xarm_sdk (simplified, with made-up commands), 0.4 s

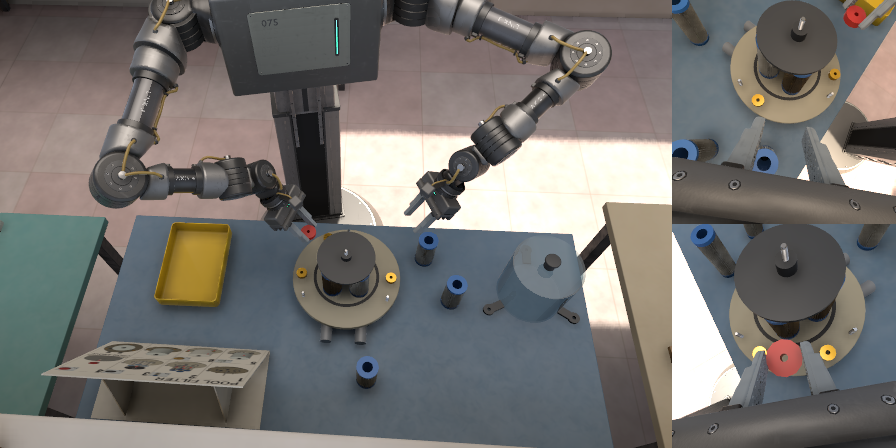R 394 -42 176, 29 49 -82, 86 -51 0, 38. L 434 222 229, 12 -53 -84, -97 -23 0, 44. Base. Camera 1050 -32 1319, -50 5 -86, 13 99 -2
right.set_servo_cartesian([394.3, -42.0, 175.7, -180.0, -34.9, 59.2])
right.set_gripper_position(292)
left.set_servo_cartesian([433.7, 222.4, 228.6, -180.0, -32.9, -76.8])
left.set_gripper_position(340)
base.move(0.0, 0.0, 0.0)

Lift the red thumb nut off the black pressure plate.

right.set_servo_cartesian([392.9, -43.7, 83.9, -180.0, -35.1, 55.4])
right.set_gripper_position(215)
left.set_servo_cartesian([433.7, 222.4, 228.4, -180.0, -32.9, -76.8])
